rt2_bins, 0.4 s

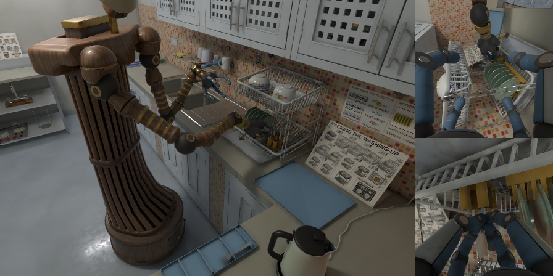R 845 252 124, 75 41 -51, 6 73 68, 0, tips 0 -6 179, 12 3 179, -2 11 177, -15 -2 178. L 498 412 322, 78 -55 -32, -61 -52 -59, 130, tips 0 75 179, 74 0 179, 0 -75 179, -74 0 179. Base. Camera 799 -1179 980, -20 82 -54, 97 24 0

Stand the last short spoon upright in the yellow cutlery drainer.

0 128 127 128 128 127 126 199 128 102 132 154 128 133 128 150 132 108 128 132 128 128 128 128 128 128 85 128 128 128 128 128 128 128 128 128 128 128 128 128 128 128
